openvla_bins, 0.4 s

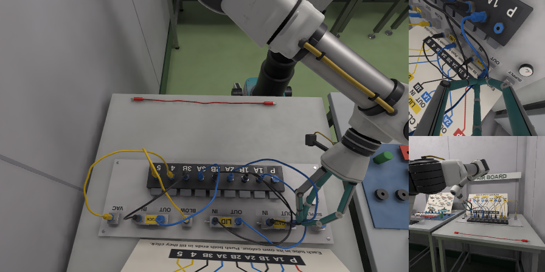R 231 195 518, -31 84 44, 94 22 25, 0, tips 0 -4 200, 2 3 200, -5 4 201. Base. Camera 654, -1 -43 -90

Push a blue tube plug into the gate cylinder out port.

129 129 132 128 128 128 51 128 131 126 125 126 126 131 126 126 128 128 128
